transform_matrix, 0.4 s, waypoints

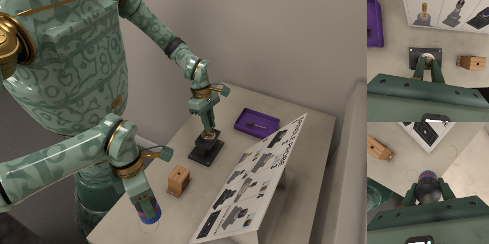R 394 -285 190, 25 -3 -97, 67 -72 20, 52. L 443 99 131, 32 -13 -94, -35 -94 1, 17. Base. Camera 587 -573 755, -25 70 -67, 94 35 1
right matrix: 0.699 0.669 0.254 0.394 0.697 -0.717 -0.030 -0.285 0.162 0.198 -0.967 0.190; gripper: 0.052
left matrix: 0.882 -0.349 0.317 0.443 -0.326 -0.937 -0.126 0.099 0.341 0.007 -0.940 0.131; gripper: 0.017
base: 0.000 0.000 0.000

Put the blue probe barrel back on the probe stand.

right matrix: 0.684 0.691 0.235 0.398 0.714 -0.699 -0.021 -0.254 0.150 0.183 -0.972 0.190; gripper: 0.041
left matrix: 0.887 -0.341 0.312 0.442 -0.318 -0.940 -0.125 0.100 0.336 0.012 -0.942 0.129; gripper: 0.034
